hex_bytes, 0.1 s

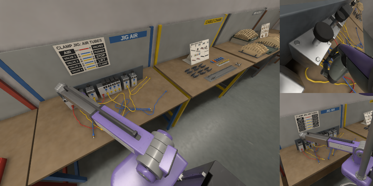R -535 747 591, -18 98 -11, 83 21 51, 0, tips 19 36 105, 19 57 103, 7 33 70, -7 29 64, -17 31 56. Base. Camera 838, 0 73 68, 100 0 0

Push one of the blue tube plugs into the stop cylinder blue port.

8157FE7FC800800800FE5800800800800800800800800800800800800800800800800800800
